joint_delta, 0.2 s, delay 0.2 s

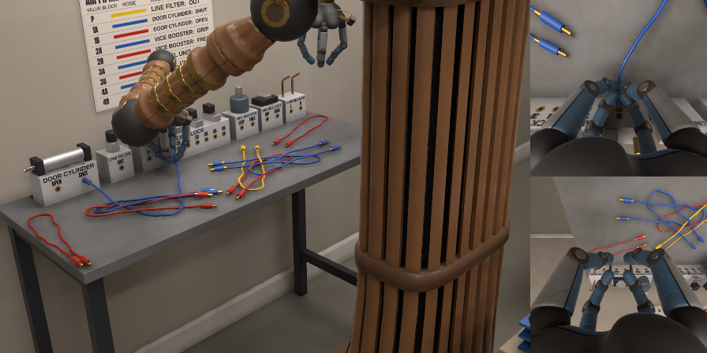R joints 70 61 -72 125 70 -115 -1, 570 -368 274, 11 1 -99, 70 71 8, 33, tips 0 -26 178, 26 0 179, 0 26 179, -26 0 179. L joints 31 53 -76 85 50 -97 2, 732 113 48, 3 0 -100, -71 70 -3, 0, tips 0 11 179, 14 -1 180, 4 -9 174, -10 3 174. Torso joints 385. Base. Camera -836 1109 766, 69 -60 -40, -67 -74 -4

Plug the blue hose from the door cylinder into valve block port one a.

R501500500502501499501501t500500500i500500500m500500500r500500500 L520486491537488489513499t500476484i464501474m496521485r521498485 B501500500
